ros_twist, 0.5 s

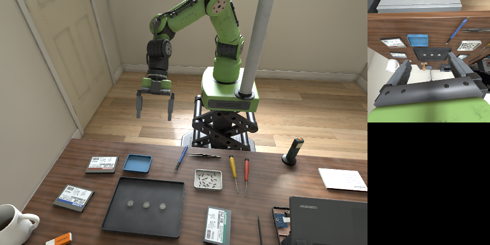R 292 435 151, 3 62 -79, -98 -11 -13, 94. Camera 133 971 623, 8 -73 -68, -99 -10 -1

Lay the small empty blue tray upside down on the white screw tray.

twist: {linear: {x: 0.094, y: 0.129, z: -0.115}, angular: {x: 0.18, y: 0.23, z: -0.20}}
gripper: {position: 0.094}
